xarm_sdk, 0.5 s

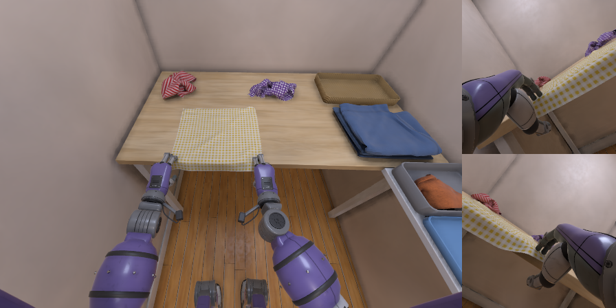R 462 -95 787, 70 0 -72, 72 1 70, 56, tips 15 12 124, 24 82 126, 6 83 125, -10 40 67. L 467 214 787, 70 0 -72, -72 0 -70, 56, tips 15 -12 124, 24 -83 125, 6 -83 125, -10 -40 66. Base. Head 0 54. Camera 153 0 1317, 58 0 -81, 0 -100 0
right.set_servo_cartesian([462.1, -95.1, 787.4, 135.8, 0.2, 90.3])
right.set_gripper_position(493)
right.move_thumb(15.1, 11.8, 124.4)
right.move_index(23.6, 82.5, 125.5)
right.move_middle(6.4, 82.5, 125.2)
right.move_ring(-9.8, 40.3, 66.8)
left.set_servo_cartesian([467.4, 213.9, 787.1, -135.8, -0.1, -89.8])
left.set_gripper_position(493)
left.move_thumb(15.0, -12.1, 124.1)
left.move_index(23.6, -82.7, 125.2)
left.move_middle(6.4, -82.9, 125.2)
left.move_ring(-9.9, -40.2, 66.3)
base.move(0.0, 0.0, 0.0)
head.move(0.0, 54.4)

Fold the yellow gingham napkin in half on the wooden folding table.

right.set_servo_cartesian([475.2, -94.9, 785.1, 136.1, 0.2, 90.2])
right.set_gripper_position(486)
right.move_thumb(15.3, 11.5, 124.4)
right.move_index(23.6, 81.5, 125.5)
right.move_middle(6.4, 81.6, 125.3)
right.move_ring(-9.8, 40.3, 65.7)
left.set_servo_cartesian([481.2, 214.2, 784.8, -136.2, -0.1, -89.8])
left.set_gripper_position(481)
left.move_thumb(15.0, -12.3, 124.0)
left.move_index(23.6, -80.7, 125.2)
left.move_middle(6.4, -80.9, 125.1)
left.move_ring(-9.9, -40.3, 67.0)
base.move(0.1, 0.0, 0.0)
